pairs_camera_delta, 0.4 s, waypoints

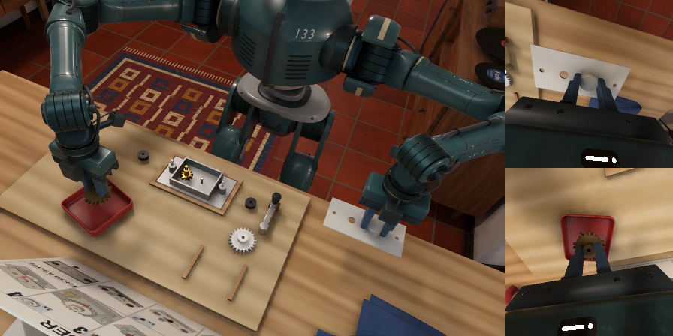R -320 39 766, -11 63 77, 91 37 -17, 21. L 246 116 754, -11 63 77, 92 36 -17, 30. Base. Camera 737, 11 -63 -77

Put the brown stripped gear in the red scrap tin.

R: position x=-1 y=+4 z=+6 rotation rx=-0.1 ry=-0.1 rz=+0.1 grip=-21 | L: position x=+0 y=+0 z=+0 grip=-30 | base forward=+0 left=+0 turn_left=+0.0
